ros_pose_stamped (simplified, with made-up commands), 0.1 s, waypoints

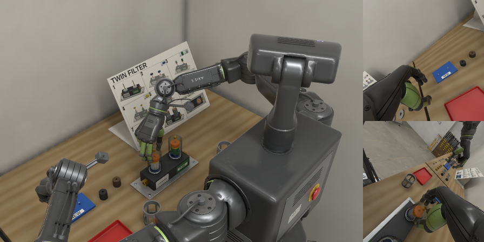R 463 -31 958, 0 1 -100, -25 97 1, 42, tips 16 17 124, 24 75 126, 6 74 125, -10 43 56, -22 42 51. L 443 317 1023, 0 0 -100, -100 1 0, 35, tips 15 -22 124, 24 -72 125, 7 -72 126, -10 -40 66, -21 -39 60. Base. Camera -261 610 1862, 53 -57 -62, -73 -69 1
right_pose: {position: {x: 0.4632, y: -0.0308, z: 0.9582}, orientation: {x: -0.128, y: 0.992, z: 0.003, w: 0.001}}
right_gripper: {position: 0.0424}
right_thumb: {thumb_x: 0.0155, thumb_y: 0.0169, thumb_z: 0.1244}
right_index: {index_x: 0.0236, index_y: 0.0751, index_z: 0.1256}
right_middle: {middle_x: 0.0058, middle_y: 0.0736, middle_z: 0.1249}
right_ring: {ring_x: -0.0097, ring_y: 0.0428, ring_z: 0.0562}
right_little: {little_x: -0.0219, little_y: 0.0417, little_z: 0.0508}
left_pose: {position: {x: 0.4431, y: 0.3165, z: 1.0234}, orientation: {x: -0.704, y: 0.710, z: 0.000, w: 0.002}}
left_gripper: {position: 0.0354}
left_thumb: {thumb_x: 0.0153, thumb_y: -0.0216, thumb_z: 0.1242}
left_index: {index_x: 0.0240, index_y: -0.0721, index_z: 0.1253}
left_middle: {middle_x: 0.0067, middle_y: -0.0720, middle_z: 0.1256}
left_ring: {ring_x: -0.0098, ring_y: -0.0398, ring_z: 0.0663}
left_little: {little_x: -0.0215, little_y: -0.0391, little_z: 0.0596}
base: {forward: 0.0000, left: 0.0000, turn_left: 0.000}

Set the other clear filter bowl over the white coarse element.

right_pose: {position: {x: 0.4630, y: -0.0314, z: 0.9563}, orientation: {x: -0.158, y: 0.988, z: 0.002, w: 0.000}}
right_gripper: {position: 0.0401}
right_thumb: {thumb_x: 0.0152, thumb_y: 0.0162, thumb_z: 0.1243}
right_index: {index_x: 0.0235, index_y: 0.0756, index_z: 0.1253}
right_middle: {middle_x: 0.0059, middle_y: 0.0742, middle_z: 0.1247}
right_ring: {ring_x: -0.0099, ring_y: 0.0420, ring_z: 0.0559}
right_little: {little_x: -0.0212, little_y: 0.0409, little_z: 0.0515}
left_pose: {position: {x: 0.4434, y: 0.3168, z: 1.0233}, orientation: {x: -0.705, y: 0.709, z: 0.000, w: 0.000}}
left_gripper: {position: 0.0357}
left_thumb: {thumb_x: 0.0155, thumb_y: -0.0212, thumb_z: 0.1242}
left_index: {index_x: 0.0239, index_y: -0.0723, index_z: 0.1249}
left_ring: {ring_x: -0.0098, ring_y: -0.0399, ring_z: 0.0655}
left_little: {little_x: -0.0210, little_y: -0.0393, little_z: 0.0589}
base: {forward: -0.0001, left: 0.0002, turn_left: 0.000}
